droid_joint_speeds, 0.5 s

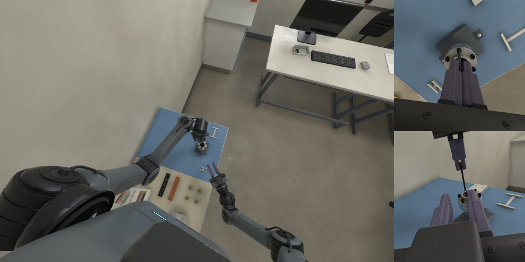R joints 21 25 -117 64 68 18 55, 309 -20 181, 61 79 0, 79 -61 0, 24. L joints 9 -2 -7 81 -67 -91 -53, 425 121 184, 0 -1 -100, 79 -61 0, 4. Torso joints 728. Base. Camera 207 25 1013, 29 16 -94, 47 -88 0

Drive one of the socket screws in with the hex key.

[0.00, 0.00, 0.00, 0.01, 0.00, 0.00, 0.00, 0.75, -0.07, -0.07, 0.06, 0.11, 0.23, -0.10, -0.13, 1.00, -0.001, 0.000, 0.000, 0.000]
